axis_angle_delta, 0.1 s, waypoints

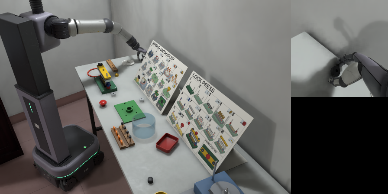R 650 -288 15, 0 0 -100, 71 -71 0, 42, tips 13 12 104, 20 66 105, 6 67 105, -8 34 55. Base. Camera -770 -1373 887, 66 50 -57, 59 -81 -2

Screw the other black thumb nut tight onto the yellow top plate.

position: 0.0 0.0 0.0; rotation: 0.58 -0.47 0.67 0.6; gripper: 3.8; thumb: 0.0 0.4 0.0; index: 0.0 -0.4 0.0; middle: 0.0 -0.4 0.0; ring: 0.0 0.0 0.0
base: 0.1 0.0 0.0
